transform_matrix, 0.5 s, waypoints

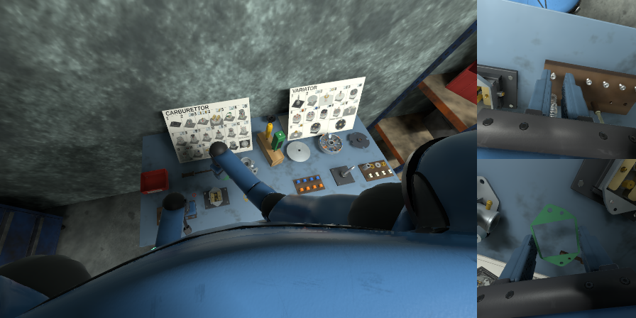R 472 -6 66, 1 0 -100, -59 80 0, 59. L 294 176 65, 0 0 -100, -1 100 0, 19. Base. Camera 93 -12 931, 45 -9 -89, -20 -98 0
right matrix: -0.805 -0.593 0.010 0.472 -0.593 0.805 0.004 -0.006 -0.010 -0.002 -1.000 0.066; gripper: 0.059
left matrix: -1.000 -0.011 0.004 0.294 -0.011 1.000 0.004 0.176 -0.004 0.004 -1.000 0.065; gripper: 0.019
base: 0.000 0.000 0.000

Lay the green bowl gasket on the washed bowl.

right matrix: -0.530 -0.848 0.008 0.454 -0.848 0.531 0.006 0.005 -0.010 -0.003 -1.000 0.073; gripper: 0.053
left matrix: -1.000 -0.011 -0.004 0.294 -0.011 1.000 0.008 0.175 0.004 0.008 -1.000 0.065
